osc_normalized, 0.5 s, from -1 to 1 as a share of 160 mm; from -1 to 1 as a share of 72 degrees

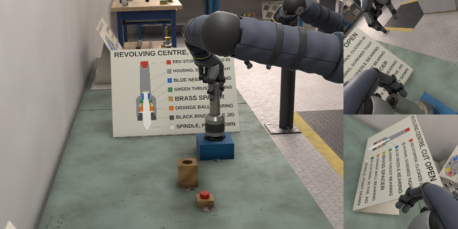R 481 -219 218, -1 0 -100, 99 11 -1, 47, tips 15 16 124, 24 78 126, 6 78 125, -10 40 66, -21 39 59. L 512 61 187, -1 0 -100, -11 99 0, 32, tips 15 -24 124, 24 -70 125, 6 -70 125, -10 -41 64, -22 -40 58. Base. Camera -118 1423 609, 47 -83 -31, -87 -49 -3

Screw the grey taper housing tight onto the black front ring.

[0.000, 0.000, 0.000, 0.000, 0.000, 0.000, 0.03, 0.000, 0.000, 0.000, 0.000, 0.000, 0.000, 0.000, 0.000, 0.000, 0.000, 0.000, 0.000, 0.000, 0.000, 0.000, 0.000, -0.005, 0.000, 0.003, 0.000, 0.496, 0.34, 0.000, 0.000, 0.000, 0.000, 0.000, 0.000, 0.000, 0.000, 0.000, 0.001, 0.001, 0.007, 0.005, 0.001, 0.007, 0.000, 0.000, 0.000]
